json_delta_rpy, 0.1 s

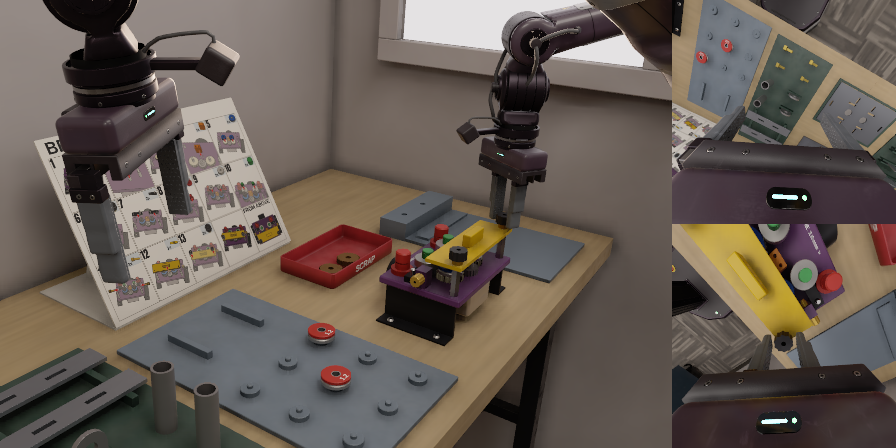R 441 -379 136, 0 0 -100, 86 -52 0, 34. L 523 285 304, -4 -14 -99, -36 93 -11, 110. Base. Camera 85 652 541, 51 -77 -38, -82 -57 3

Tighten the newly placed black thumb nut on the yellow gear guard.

{"right": {"position": {"x": 0.0, "y": -0.2, "z": 0.8}, "rotation": {"roll": -0.1, "pitch": 0.0, "yaw": 12.7}}}
